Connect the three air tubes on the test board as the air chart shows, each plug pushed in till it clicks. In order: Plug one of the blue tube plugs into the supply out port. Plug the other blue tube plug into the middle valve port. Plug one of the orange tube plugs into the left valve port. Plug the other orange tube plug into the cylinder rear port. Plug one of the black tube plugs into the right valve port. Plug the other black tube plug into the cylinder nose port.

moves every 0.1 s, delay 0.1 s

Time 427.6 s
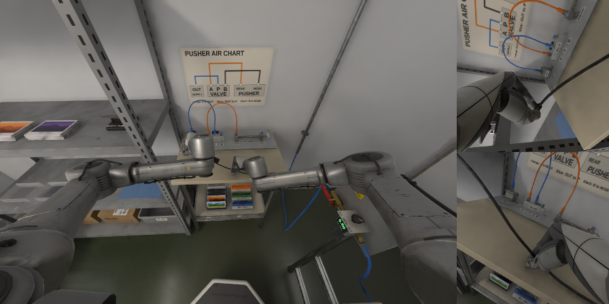C545 R507664377471596504488493599000t517544635i518556636m507547579r489543570e600585314 L453624377435575512497513401000t517461634i517438636m507452569r489454561e400595314 E503544

R501498498t502515495i502486495m500500497r500500497 L500500499
R501494499t502515495m500500497r500500497 L500505499
R501488499t502515495m500500497r500500497 L501511499499500500500
R501481499t502515495m500500497r500501497e502483506 L501519499498500500500e503505499
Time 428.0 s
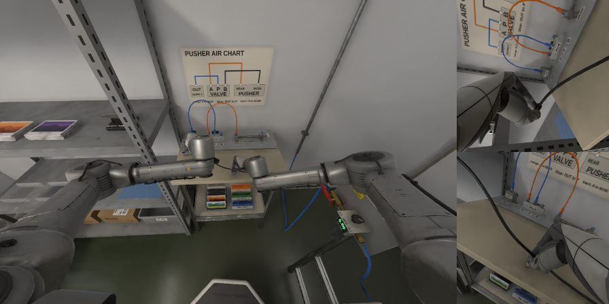C545 R507662377471596504488493599000t517544635i518555635m507547575r489544566e600585314 L453625377435575512497513401000t517461634i517438636m507452569r489454561e400595314 E503544

R502476499t502515495m500500497r500501497 L501526499497500500500
R503472499t502515495m500500497r500501497 L502531499496500500500
R503469499t502515495m500500497r500501497 L502534499496500500500
R504467499t502515495m500501497 L502535499496500499500t501492498i502509497m500500501r500500501
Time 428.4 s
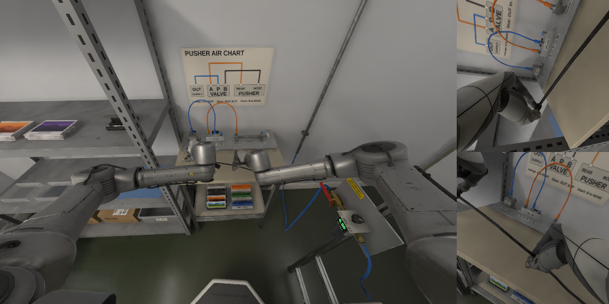C545 R509652376471596504488493599000t517544635i518555635m507547571r489545562e603577315 L454637378435575508497508400000t517461634i517438636m507452569r489454561e402599312 E503544

R503468499t502515495r500501499e504472505 L501535499496500499500t501490497i502511496m499500500e507511497
R503471499t502515495m500501498r500501499 L501532499497500500500t501489497i502512496m500500499r500500499
R503474499t502515495 L500528500497500500500t501487495i502513495
R503478499t502515495 L501522499t501487496i502513495
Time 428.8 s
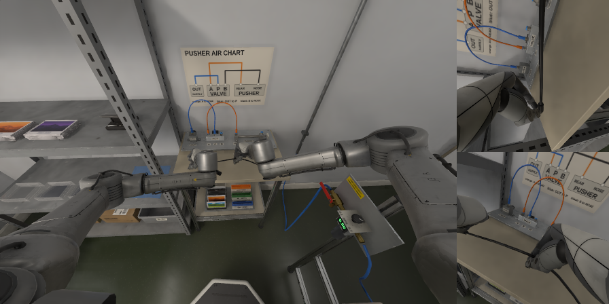C545 R510639376471596504488493599000t517544635i518555635m507548568r489546560e606566316 L454651378435576503498502400000t517457633i518444634m507452568r489454561e405604311 E503544

R502484499t502515495 L501516499498501500500t501489496i502511495
R500499499500500500500t502515495 L500498499500500500500t499504502i499496502m499501512r500503511
Rt502515495 Lt500501502i500499502
Rt502515495 Lt500499501i500501501
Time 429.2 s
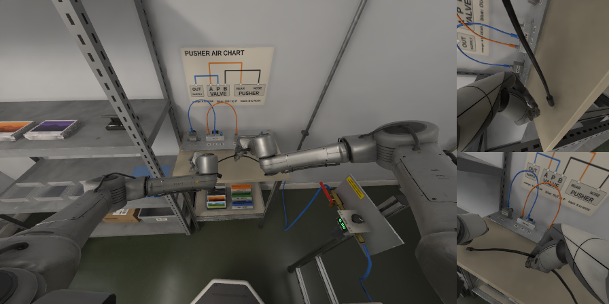C545 R510636376471596504488493599000t517544635i518555635m507548567r489546560e607562316 L454655378435576502498501400000t517458634i518443635m507453574r490456566e406606310 E503544

Rt502515495 Lt501496500m500500503
Rt502515495 Lt501493498i501507498m501500500
Rt502515495 Lt501488496i502513496m500500497r500500497
Rt502515495 Lt502484494i503517493
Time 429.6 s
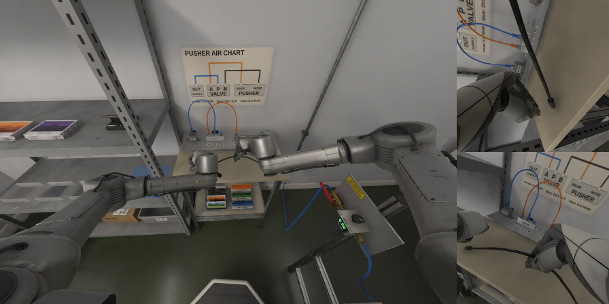C545 R510636376471596504488493599000t517544635i518555635m507548567r489546560e607563316 L454655378435576502498501400000t517456635i518444636m507453580r489457571e406606310 E503544

Rt502515495 Lt502484494i503517493m500500496r500500497
Rt502515495 Lt502484494m500500497r500500497
Rt502515495 Lt501484494m500500497r500500497
R500498499t502515495 L500497499501500499500t501489496i497513495m500500499r500500499
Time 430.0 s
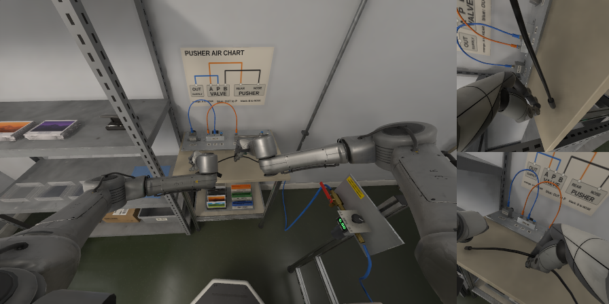C545 R510636376471596504488493599000t517544635i518555635m507548567r489546560e607563316 L454655378435576502498501400000t518455634i525446636m507453575r489457567e406606310 E503544

R500495499500501499500t502515495 L499495498502499499500t499501498i494501498m500500503r500500502
R500492500t502515495 L499493497503498498500t498513500i494487500m500500505r500500505
R499490501501501499500t502515495 L498492497503497498500t498513500i496483501m500500505r500500505
R500489502501502499500t502515495 L498491497504497497500i496484500
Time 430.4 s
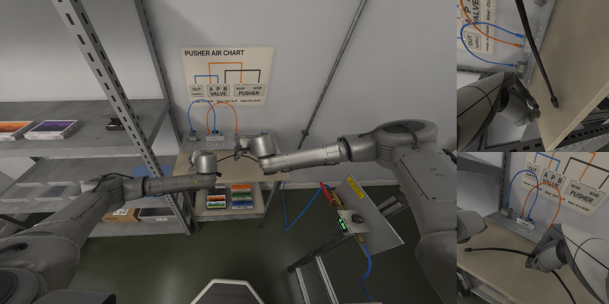C545 R510634377472596504489493599000t517544635i518555635m507548567r489546560e607562316 L454653377437577503500504400000t517462634i519441636m507453578r489457569e405606309 E503544

R500489501500502498500t502515495 L499490497504497497500
R500487501500502498500t502515495 L498489497505496496500i499497499
R499486502500502498500t502515495e493486505 L498488497506496496500t500501500i500499500
R499485502500502498500t502515495 L498488496506495495500
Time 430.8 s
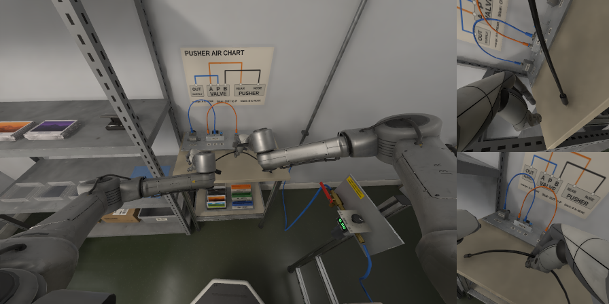C545 R510630378474596505492492599000t517544635i518555635m507548567r489546560e606558317 L453649377440580505505509401012t515469634i516429636m507453580r489457571e403606308 E503544

R499484503501503497500t502515495 L498487496507495495500
R499483503501503497500t502515495 L498487497508494495500
R499482503501503497500t502515495 L499487497508494494500e497501499
R499483503500503497500t502515495 L499487496508494493500
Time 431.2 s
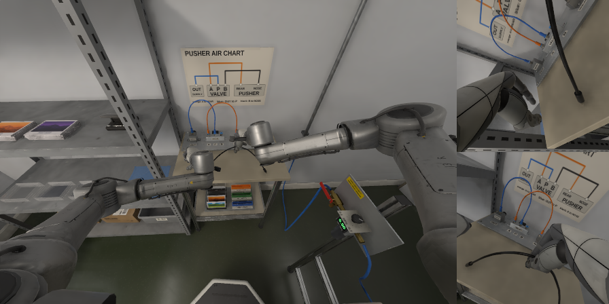C545 R510623380478597507496492600000t517544635i518555635m507548567r489546560e603553319 L453644376447584509514520403013t515470634i517429636m507453580r489457571e402607306 E503544

R498482503500503497500t502515495 L498487496509493493500
R498482503500503497500t502515495e491483504 L499489496510493493500
R498482503501503497500t502515495 L499491496510492493500
R498482504501504497500t502515495 L499493497510492492500e502506494
